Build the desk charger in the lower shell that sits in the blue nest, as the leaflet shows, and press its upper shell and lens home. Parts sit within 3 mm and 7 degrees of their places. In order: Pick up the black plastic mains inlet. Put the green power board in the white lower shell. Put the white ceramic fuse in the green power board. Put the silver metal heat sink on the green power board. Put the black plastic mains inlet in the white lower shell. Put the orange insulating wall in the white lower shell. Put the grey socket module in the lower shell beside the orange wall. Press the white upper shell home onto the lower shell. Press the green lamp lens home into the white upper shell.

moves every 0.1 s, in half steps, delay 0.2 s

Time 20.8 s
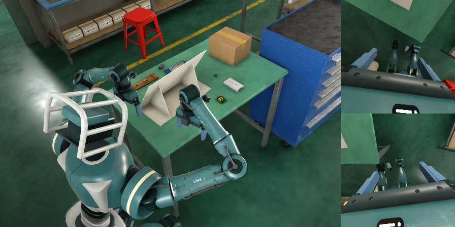C546 R502728437500600500578500437110e536707378 L433727475500600499578500437110e377706512

hold
B500499500
B500497502
B501493504
B501490506
B501486507
B501483509
B502480511
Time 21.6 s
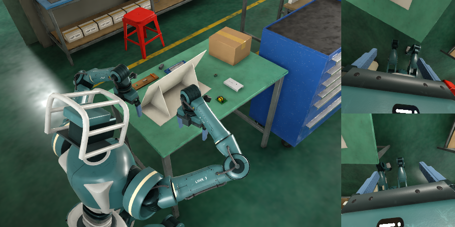C546 R504728436500600500579500438110e539707378 L434727473500600499578500438110e378706509

B503477513
B503475514
B503472515
B503470517
B503467518
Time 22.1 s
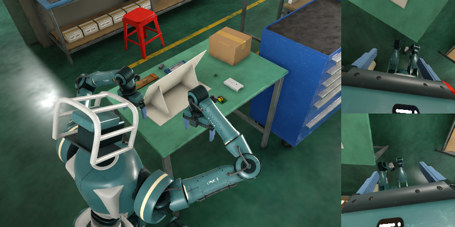C546 R512728434500600500581500442110e550707377 L440727468500600499581500441110e383706501

B503465519
B504463520
B504462521
B504461522
B504460522
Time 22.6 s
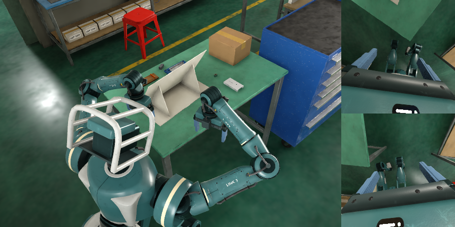C546 R523728431500600500585500447110e563707377 L449727461500600500584500446110e389706491

B504460522
B505460522
B505459523
B504459523
B504460523
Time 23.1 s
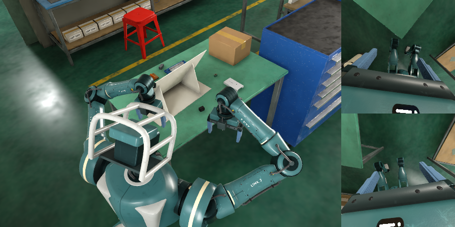C546 R538728429500600500589500454110e585707379 L462727452500600500589500454110e401706476

B504461522
B504462521
B504463520
B504465519
B503467518
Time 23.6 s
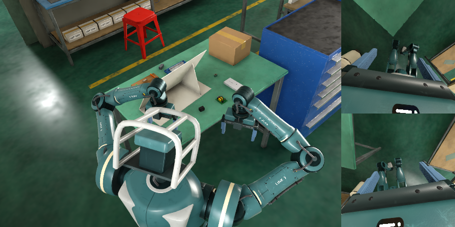C546 R551728428500600500592500461110e599707381 L473727446500600499592500461110e409706466

B503470517
B503472516
B503474514
B502477513
B502480511
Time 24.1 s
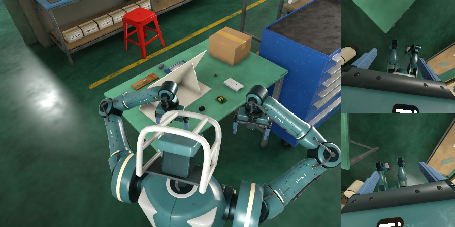C546 R563728428500600500595500467110e616707385 L485727441500600500594500467110e420706456

B501483509
B501486507
B501490506
B501493504
hold
